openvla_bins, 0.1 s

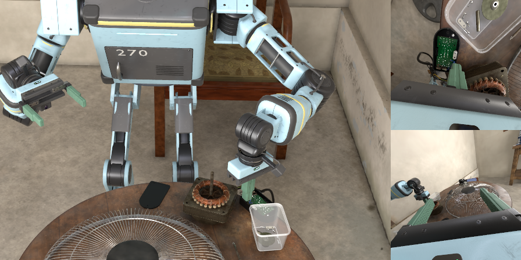R -329 -47 1521, 66 51 -55, -75 41 -52, 110. L 136 170 1614, -3 81 59, -82 31 -48, 0. Camera 1135, 3 -81 -59

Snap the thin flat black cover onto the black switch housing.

128 128 128 128 128 128 255 129 128 129 126 135 132 0
